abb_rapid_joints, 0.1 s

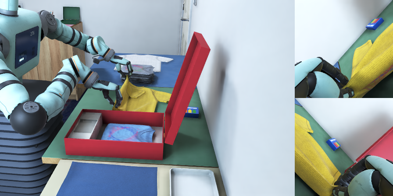R joints 57 47 -56 132 52 -118 118, 487 -108 62, 28 0 -96, 96 0 28, 0, tips 15 32 104, 18 43 106, 6 41 104. L joints 41 57 -38 136 48 -104 100, 487 188 64, 27 0 -96, -96 0 -27, 0, tips 14 -34 103, 17 -47 105, 3 -41 104. Torso joints 180. Base. Camera 663 -1020 512, -6 91 -41, 100 7 2
T_ROB_R: MoveAbsJ [57.0,47.0,-55.6,132.1,51.7,-117.7,117.8], vmax, fine, tool0;
T_ROB_R: g_MoveTo 0.0;
T_ROB_R: Set_thumb [14.9,32.3,104.2];
T_ROB_R: Set_index [18.4,43.5,105.9];
T_ROB_R: Set_middle [6.3,40.8,104.2];
T_ROB_L: MoveAbsJ [41.0,56.9,-38.4,136.3,48.0,-104.0,100.4], vmax, fine, tool0;
T_ROB_L: g_MoveTo 0.0;
T_ROB_L: Set_thumb [14.0,-34.3,103.0];
T_ROB_L: Set_index [17.2,-46.8,105.2];
T_ROB_L: Set_middle [2.8,-41.1,103.6];
Set_torso [180.1];
Set_base [0.0,0.0,0.0];

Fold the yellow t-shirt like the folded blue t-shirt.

T_ROB_R: MoveAbsJ [55.1,46.3,-56.7,133.2,50.5,-119.1,119.1], vmax, fine, tool0;
T_ROB_R: Set_thumb [17.0,61.2,88.8];
T_ROB_R: Set_index [15.4,22.3,94.7];
T_ROB_R: Set_middle [3.9,34.5,100.2];
T_ROB_L: MoveAbsJ [38.8,57.1,-39.7,137.8,45.8,-103.9,101.5], vmax, fine, tool0;
T_ROB_L: Set_thumb [16.5,-59.8,89.1];
T_ROB_L: Set_index [16.5,-27.2,95.7];
T_ROB_L: Set_middle [3.9,-35.1,99.7];
